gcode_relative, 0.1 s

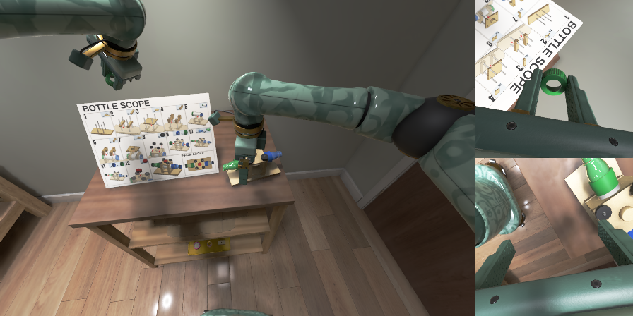R 490 -2 946, -1 1 -100, 100 -8 -1, 106. L 616 357 1123, 31 62 -72, 42 59 69, 30. Base. Head 3 48. Camera 161 4 1334, 67 4 -74, 5 -100 0

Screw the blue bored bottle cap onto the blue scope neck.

T2 G91 G1 X0.0 Y0.0 Z0.0 A0.0 B0.0 C0.0 S27.5
M100 (base) 8.3 -13.2 1.4
